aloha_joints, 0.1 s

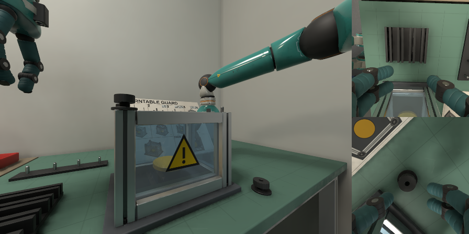R joints 116 66 -96 77 -72 80 -29, 593 -285 74, 0 0 -100, -47 -88 0, 44, tips 0 -31 146, 12 30 146, -12 30 147. L joints 135 72 -86 105 -61 95 70, 448 172 237, 0 0 -100, 99 13 0, 43, tips 0 31 145, 12 -30 146, -12 -30 146. Torso joints 421. Base. Head -17 0. Camera 187 -27 175, 96 -30 0, -30 -96 0
[2.354, 1.252, -1.497, 1.837, -1.071, 1.652, 1.226, 0.34, 0.000, 0.031, 0.145, 0.012, -0.030, 0.146, -0.012, -0.030, 0.146, 2.026, 1.152, -1.684, 1.335, -1.265, 1.395, -0.512, 0.35, 0.000, -0.031, 0.146, 0.012, 0.030, 0.146, -0.012, 0.030, 0.147, 0.421, 0.000, 0.000, 0.000, -0.300, 0.000]

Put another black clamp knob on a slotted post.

[2.354, 1.252, -1.497, 1.837, -1.071, 1.652, 1.226, 0.35, 0.000, 0.031, 0.145, 0.012, -0.029, 0.146, -0.012, -0.029, 0.146, 2.001, 1.147, -1.686, 1.343, -1.277, 1.365, -0.504, 0.35, 0.000, -0.032, 0.145, 0.012, 0.030, 0.146, -0.012, 0.030, 0.146, 0.421, 0.000, 0.000, 0.000, -0.297, 0.000]
